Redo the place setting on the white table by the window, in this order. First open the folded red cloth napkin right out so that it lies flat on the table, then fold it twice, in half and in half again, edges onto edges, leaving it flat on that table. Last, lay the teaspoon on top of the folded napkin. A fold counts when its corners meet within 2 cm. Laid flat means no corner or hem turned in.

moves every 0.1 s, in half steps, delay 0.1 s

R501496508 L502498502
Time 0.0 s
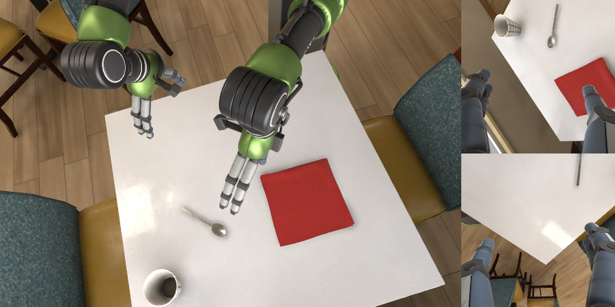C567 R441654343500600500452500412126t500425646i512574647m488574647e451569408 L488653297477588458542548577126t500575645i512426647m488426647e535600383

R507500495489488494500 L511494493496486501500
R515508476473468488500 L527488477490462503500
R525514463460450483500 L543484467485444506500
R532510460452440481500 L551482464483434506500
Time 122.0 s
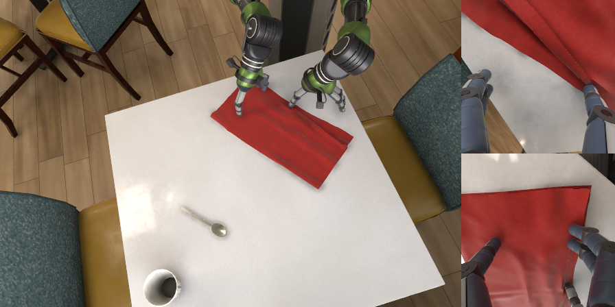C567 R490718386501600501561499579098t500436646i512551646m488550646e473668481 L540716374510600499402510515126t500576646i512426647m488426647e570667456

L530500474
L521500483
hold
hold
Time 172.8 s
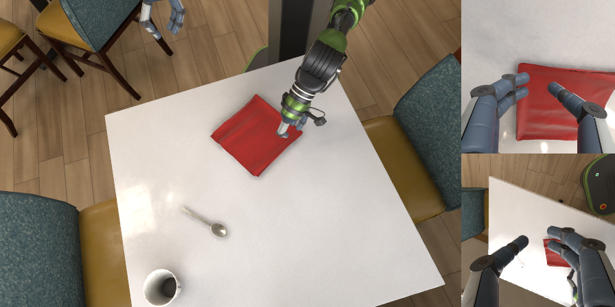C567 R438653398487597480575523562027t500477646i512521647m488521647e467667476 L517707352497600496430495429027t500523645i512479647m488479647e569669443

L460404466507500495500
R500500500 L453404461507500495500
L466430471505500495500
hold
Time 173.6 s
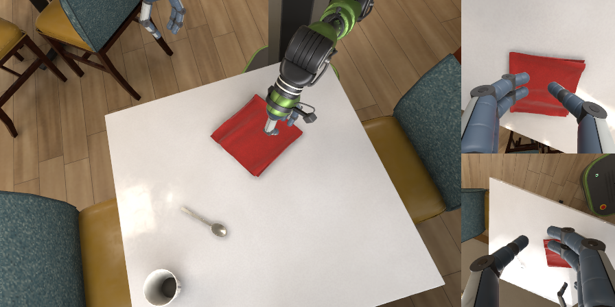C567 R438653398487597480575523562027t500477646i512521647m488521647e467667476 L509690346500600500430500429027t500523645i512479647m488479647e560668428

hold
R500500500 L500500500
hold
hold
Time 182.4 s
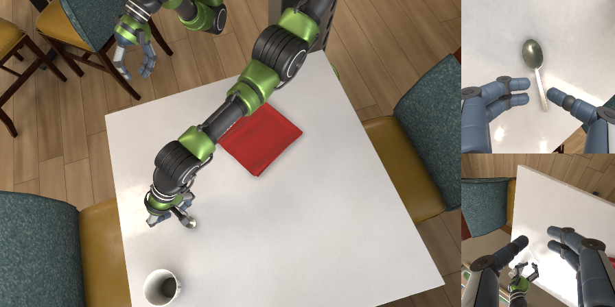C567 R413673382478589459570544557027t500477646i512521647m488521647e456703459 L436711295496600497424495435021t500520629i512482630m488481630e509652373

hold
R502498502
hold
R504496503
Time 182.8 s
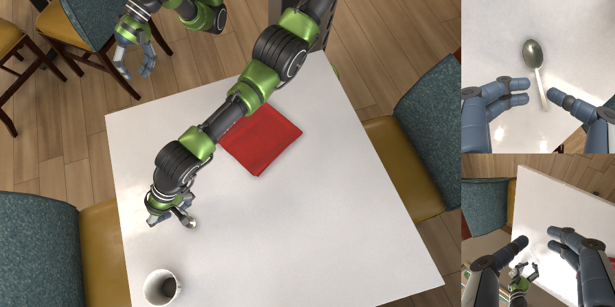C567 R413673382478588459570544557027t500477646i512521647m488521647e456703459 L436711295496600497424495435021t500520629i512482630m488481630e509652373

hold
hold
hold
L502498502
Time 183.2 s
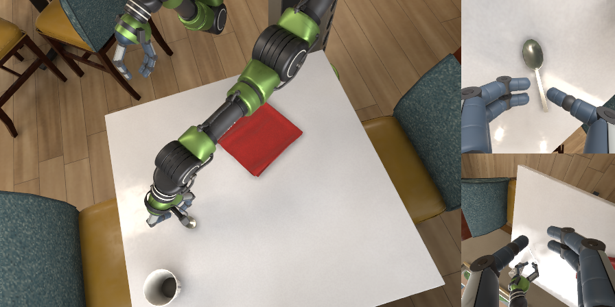C567 R414673382478588459570544557027t500477646i512521647m488521647e456703459 L436711295496600497424495435021t500520629i512482630m488481630e509653373

R502502502 L502496502
R502510502e500510500 Le498504498
R502518502e500520500 Le500516498
R502526502e498528498 Le500526498
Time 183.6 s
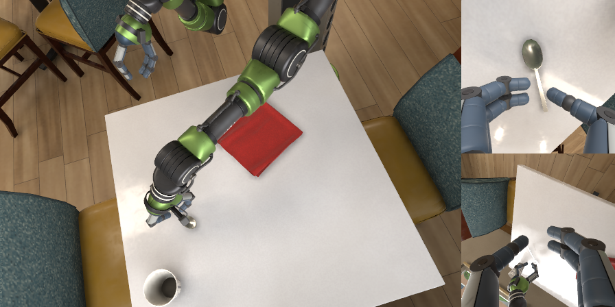C567 R414675382478588459570544557027t500477646i512521647m488521647e456705459 L436711295496600497424495435021t500520629i512482630m488481630e509654373

R500530500e498534498 Le498530498
R500538500e498540498 Le498532498
R502542500e498544498 Le497536496
R502546502e500548500 Le497536496
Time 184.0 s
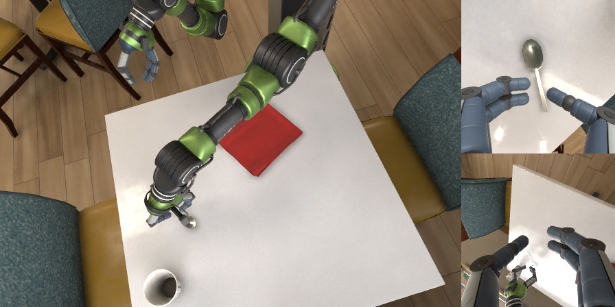C567 R413681382478588459570544557027t500477646i512521647m488521647e456711459 L436711295496600497424495435021t500520629i512482630m488481630e509661373

R502548502e500550500 Le497534496
R502548502e500550500 Le497534496
R502546502e500550498 Le495532493
R502544500e498546498 Le495528493
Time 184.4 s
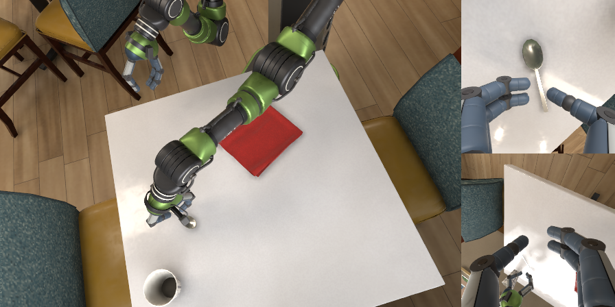C567 R413690382478588459570544557027t500477646i512521647m488521647e456720459 L436711295496600497424495435021t500520629i512482630m488481630e508668373

R502538500e498542498 Le495524493
R502534500e500536500 L502498502e497518496
R502526502e500528500 L502500502e497514496
R502518502e500520500 Le499508496
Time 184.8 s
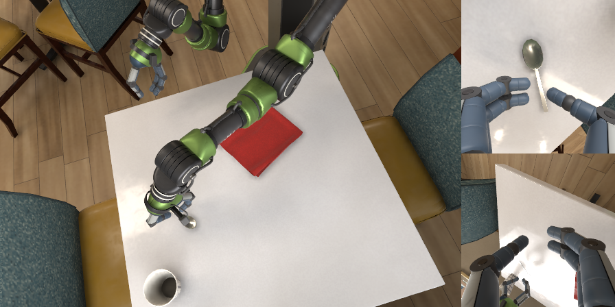C567 R414696382478588459570544557027t500477646i512521647m488521647e456727459 L436711295496600497424495435021t500520629i512482630m488481630e508672372

R502510502
hold
hold
L504516501502500498500
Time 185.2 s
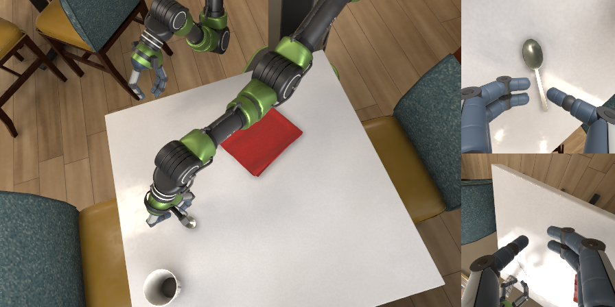C567 R414698382478588459570544557027t500477646i512521647m488521647e456728459 L436711295496600497424495435021t500520629i512482630m488481630e508673372

L504532501503500494500
L504544501505498493500
L502542500
L502536502
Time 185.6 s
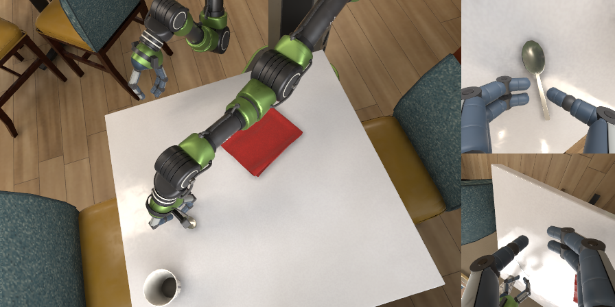C567 R414698382478588459570544557027t500477646i512521647m488521647e456728459 L436717295499600499424499435021t500520629i512482630m488481630e507671372

L504526503500500498500
L504518503
L502512502500500500500
L502510502
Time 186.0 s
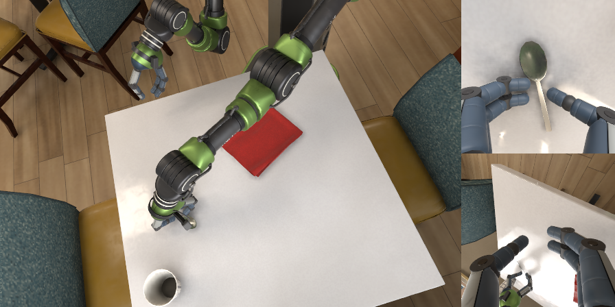C567 R414698382478588459570544557027t500477646i512521647m488521647e456728459 L436721295500600500424500435021t500520629i512482629m488481630e507670371

Li500499502
hold
Li500499503
hold
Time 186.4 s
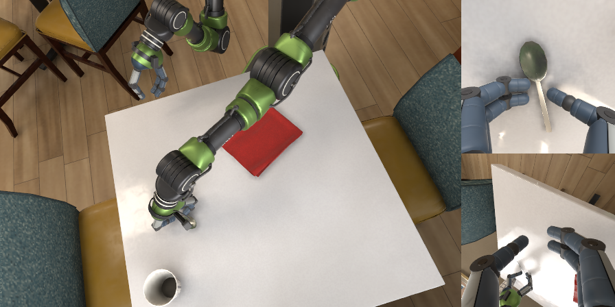C567 R414698382478588459570544557027t500477646i512521647m488521647e456728459 L436721295500600499424500435021t500520629i512482629m488481630e507669371

L504506503i500499504
L504498503
L502492502i500498504
L499492506i500498504
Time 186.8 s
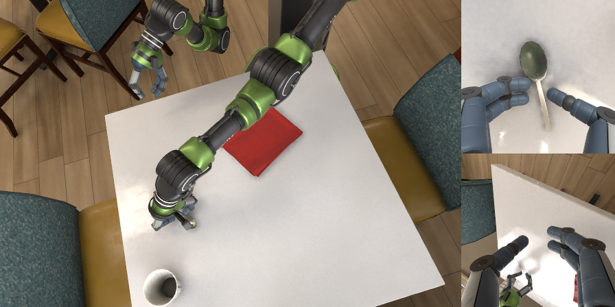C567 R414698382478589459570544557027t500477646i512521647m488521647e456728459 L436721295500600500424500435021t500520629i512482631m488481630e507669371

L499496510i500498503
L499502510
L501508506i500498501
L501512504
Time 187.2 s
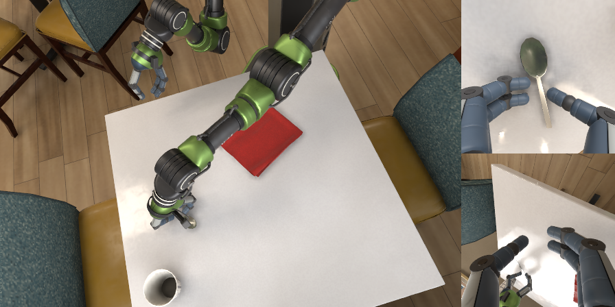C567 R414698382478588459570544557027t500477646i512521647m488521647e456728459 L436720296500600500424500435021t500520629i512482632m488481630e507670372

R500500500 L502514502i500498501
Li500498501
hold
L502510502
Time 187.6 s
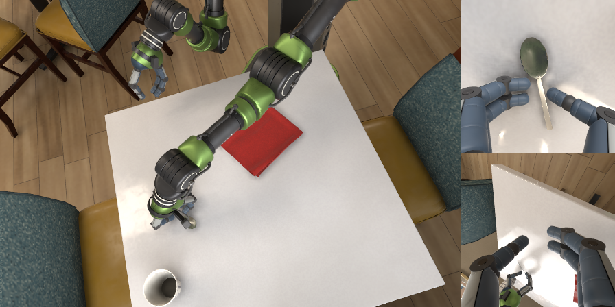C567 R414698382478588459570544557027t500477646i512521647m488521647e456728459 L436721296500600499424500435021t500520629i512482629m488481630e506670372

Li500498503
hold
Lt500496500i500502503m500504500
L504506503t500495500i500503502m500505500
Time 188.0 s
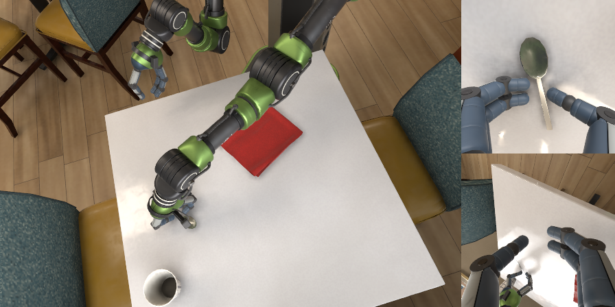C567 R414698382478588459570544557027t500477646i512521647m488521647e456728459 L436721296500600499424500435020t500519629i512482629m488482630e506670372

L504504501t500495500i500504501m500505500
L506502499t500495500i500503501m500505500
Lt500495500i500503502m500505500
L506502499t500501500i500503502m500505500
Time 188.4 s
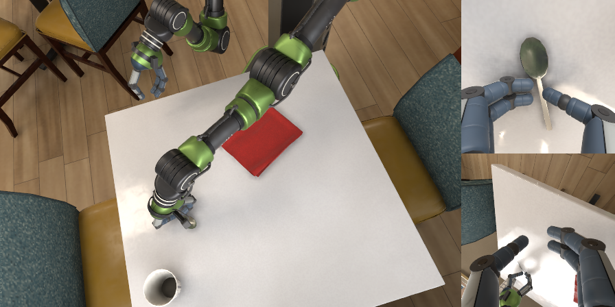C567 R413698382478589459570544557027t500477646i512521647m488521647e456728459 L436721295500600500424500435008t500513629i512487629m488488631e507670372

Lt500502500i500503502m500505500
Li500504501m500505500
Li500504501m500505500
Li500504501
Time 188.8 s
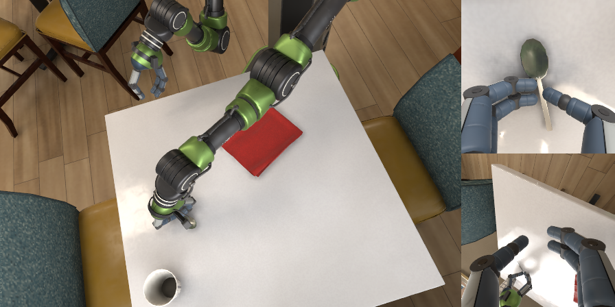C567 R413698382478588459570544557027t500477646i512521647m488521647e456728459 L436721295500600500424500435005t500514629i512491629m488494631e507670372

Li500503501
Li500503502
Lt500498499i500498501m500501499
L504498501500502500500t500496498i500499500m500503498
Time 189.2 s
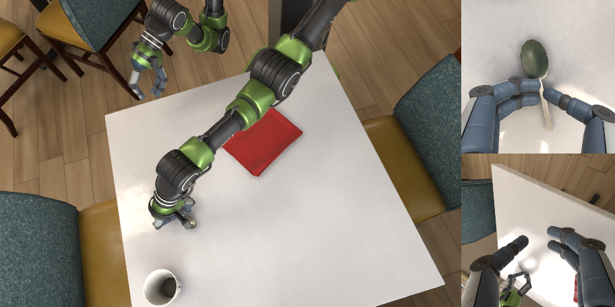C567 R414698382478588459570544557027t500477646i512521647m488521647e456728459 L436721295500600500424500435002t500514629i512495629m488496631e507670372

L504492501
L504484503500502500500
L502476502500502500500
L502472502500504502500
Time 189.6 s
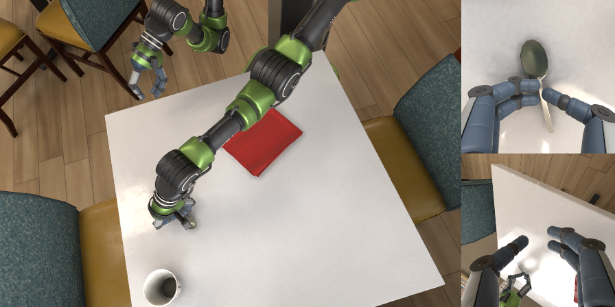C567 R413698382478589459570544557027t500477646i512521647m488521647e456728459 L436720295500600500423500436002t500513629i512494629m488495631e507670372

L502470502
L504478503
L504488503500502500500
hold
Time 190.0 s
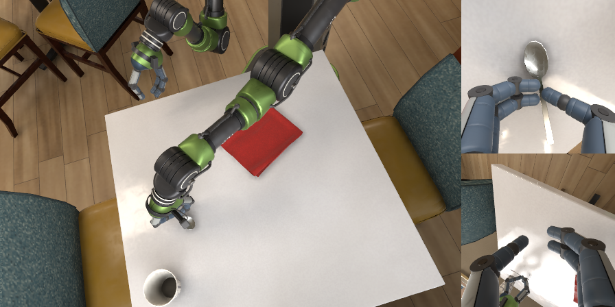C567 R413698382478588459570544557027t500477646i512521647m488521647e456728459 L436716295500600500423499437001t500513629i512494629m488495631e507670371

L502498502
hold
hold
L503508504500504500500
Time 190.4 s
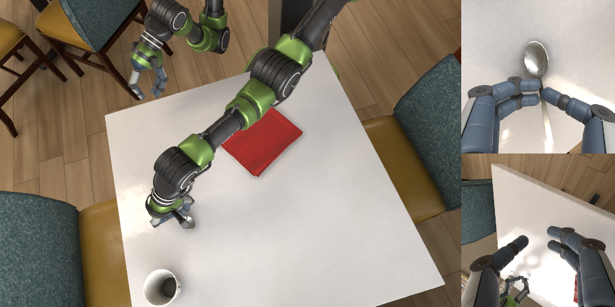C567 R413698382478588459570544557027t500477646i512521647m488521647e456728459 L436716295500600500422500437001t500513629i512494629m488495631e507670371

L507516507500510500500
L517520512500520500500
L526516520500530500500
L533512527500536500500
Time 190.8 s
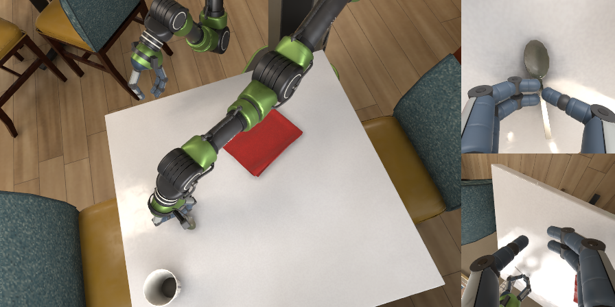C567 R413698382478589459570544557027t500477646i512521647m488521647e456728459 L438719297500600500416500446001t500513629i512494629m488495631e509675372

L534508529500538500500
L531506526500536500500
L524506519502530500500
L515506512502520500500
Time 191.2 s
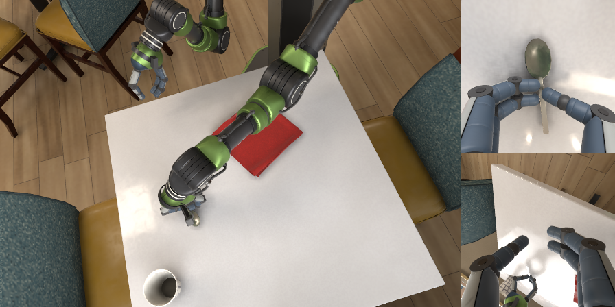C567 R414698382478589459570544557027t500477646i512521647m488521647e456728459 L443720301500600499407500463001t500513629i512494629m488495631e512682373

L507506507
hold
hold
Lt500498499
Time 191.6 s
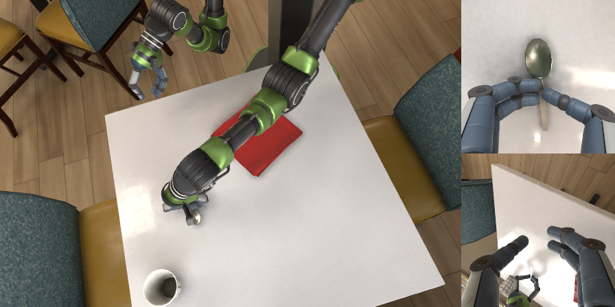C567 R413698382478588459570544557027t500477646i512521647m488521647e456728459 L444721302500600500405500469001t500513629i512494629m488495631e514684373

Lt500499500m500501500
Lt500501500i500499500m500499500
L502498502t500502500i500498500m500498500
Lt500504500i500496500m500496500
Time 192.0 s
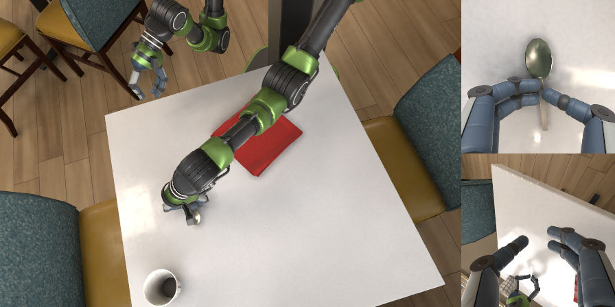C567 R413698382478588459570544557027t500477646i512521647m488521647e456728459 L444721302500600500405500469002t500513629i512494629m488495631e514684373

Lt500505500i500495500m500495500
Lt500506500i500491501m500488500
Lt500502501i500492502m500490500
hold
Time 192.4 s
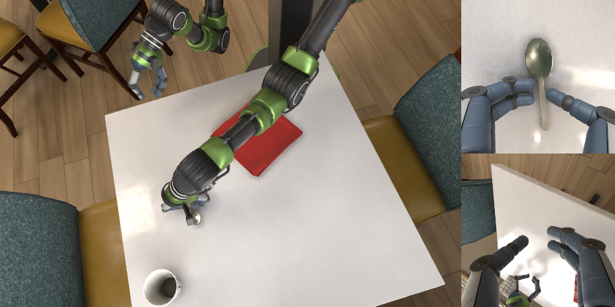C567 R413698382478589459570544557027t500477646i512521647m488521647e456728459 L444721302500600500405500469017t500519629i512486629m488485631e514684373

Li500496502
Li500496502
Li500496502
L502498500i500496502
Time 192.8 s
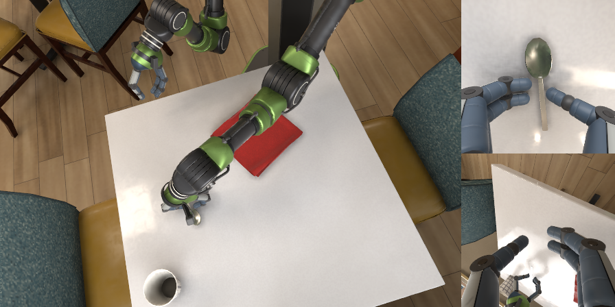C567 R413698382478588459570544557027t500477646i512521647m488521647e456728459 L444721302500600500405500469019t500519630i512483630m488482631e514684373

L502496500500490500500
L500494498500480498500
L498494498500474498500
L497494496500472498500i500501500
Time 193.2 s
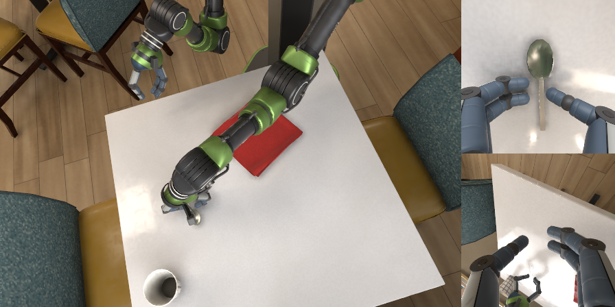C567 R413698382478589459570544557027t500477646i512521647m488521647e456728459 L444720301501600501408501460021t500519630i512480632m488482631e513683374

L498496498500480498500i500502499
L500498500
hold
hold
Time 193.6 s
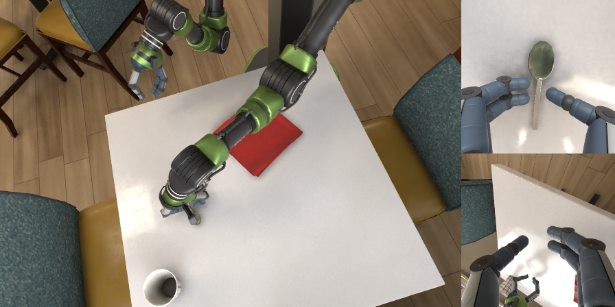C567 R413698382478588459570544557027t500477646i512521647m488521647e456728459 L443720301502600501412502453020t500519630i512482631m488482631e512683374

L504502501
L504506499500498500500
L504508499
L502506500
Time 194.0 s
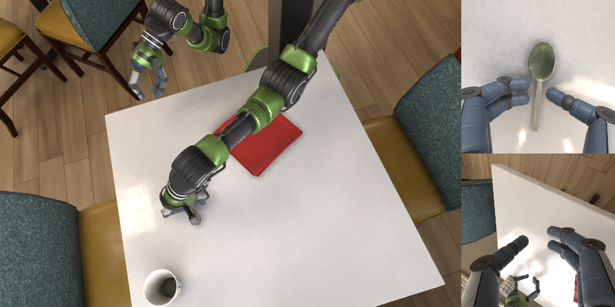C567 R413698382478588459570544557027t500477646i512521647m488521647e456728459 L444721301502600501412502452020t500519630i512482631m488482631e512683374

hold
hold
hold
L502500500
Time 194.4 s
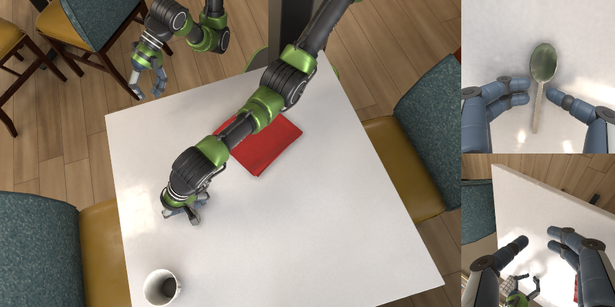C567 R413698382478588459570544557027t500477646i512521647m488521647e456728459 L444722301502600501412502452020t500519630i512482631m488482631e512683374

L502502500
Lt500501500
hold
hold
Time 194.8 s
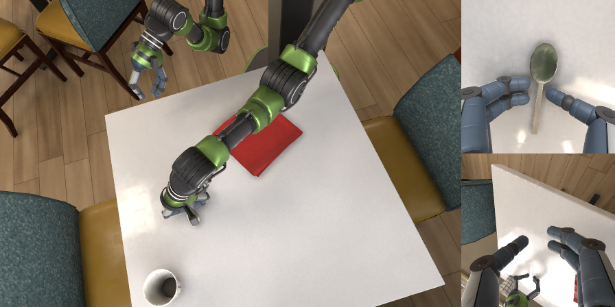C567 R413698382478588459570544557027t500477646i512521647m488521647e456728459 L444722300502600501412502452019t500518629i512482631m488482631e512683374

Lt500496501i500505500m500505500
L502502502
Lt500495501i500505500m500505500
Lt500501500i500500499m500506500
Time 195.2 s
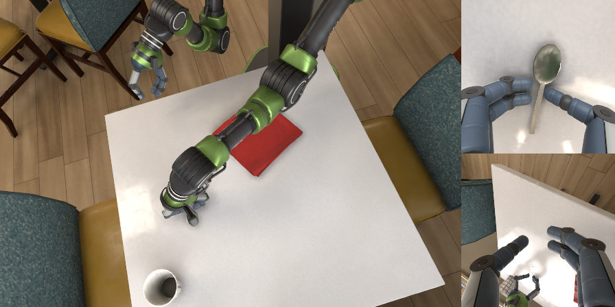C567 R413698382478588459570544557027t500477646i512521647m488521647e456728459 L443722300501600501412502452013t500516630i512485631m488486631e512683374

Lt500501500i500499500m500505500
Lt500499499i500501499m500501499
Lt500496498i500503499
Lt500495498i500504499m500500498
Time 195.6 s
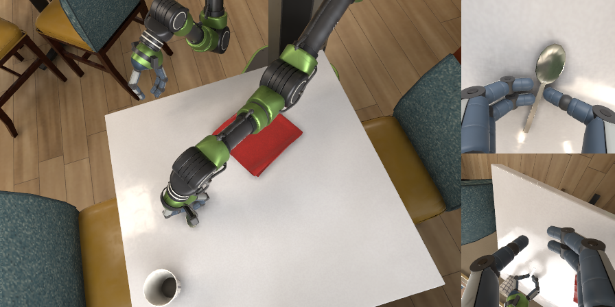C567 R414698382478588459570544557027t500477646i512521647m488521647e456728459 L444722300501600501412502452010t500515629i512486630m488489631e512683374

Lt500496499m500501499
hold
Lt500498500
Lm500502499
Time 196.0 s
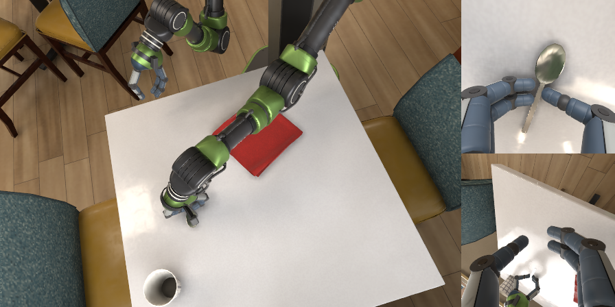C567 R413698382478588459570544557027t500477646i512521647m488521647e456728459 L444722300502600501412502452008t500513628i512488630m488488630e512683374

hold
hold
L502492502
L502484502
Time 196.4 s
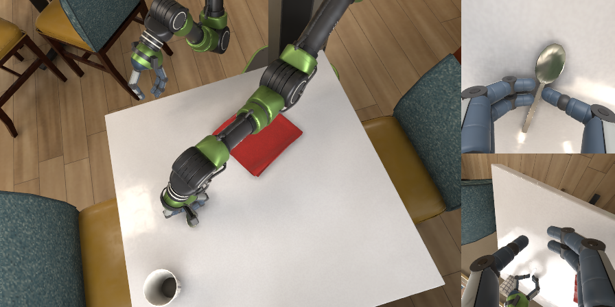C567 R413698382478588459570544557027t500477646i512521647m488521647e456728459 L444722301502600501412502452008t500513629i512488630m488488630e512683374

L502478502
L502474500m500501500
L502472502m500501500
L502472502t500498501i500502501m500502501
